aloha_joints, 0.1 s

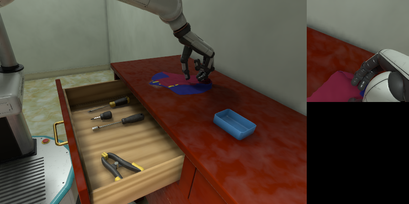R joints -75 58 47 -20 44 3, 282 836 793, 0 0 -100, 41 91 0, 29, tips 21 42 176, 33 92 178, 9 92 178, -14 57 94, -30 56 85. Torso joints 380. Camera 851 318 1111, -74 42 -52, 47 88 5
[-1.311, 1.008, 0.829, -0.353, 0.775, 0.045, 0.21, 0.021, 0.042, 0.176, 0.033, 0.092, 0.178, 0.009, 0.092, 0.178, -0.014, 0.057, 0.094, -0.030, 0.056, 0.085, 0.380]

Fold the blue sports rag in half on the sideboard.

[-1.317, 0.989, 0.900, -0.371, 0.702, 0.117, 0.21, 0.021, 0.041, 0.176, 0.033, 0.092, 0.178, 0.009, 0.091, 0.177, -0.014, 0.057, 0.094, -0.030, 0.056, 0.085, 0.380]
